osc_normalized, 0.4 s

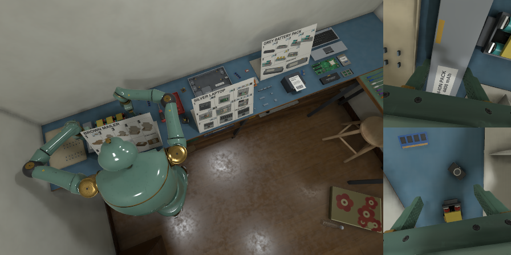R 554 -43 106, 0 0 -100, -100 0 0, 95. L 491 314 20, 0 0 -100, 2 -100 0, 59. Base. Camera -105 -274 1354, 29 -8 -95, -34 -94 -2

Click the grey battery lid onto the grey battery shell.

[0.000, 0.000, 0.000, 0.000, 0.000, 0.000, -0.73, 0.068, 0.001, 0.132, 0.000, 0.000, 0.000, 0.10, 0.000, 0.000, 0.000]
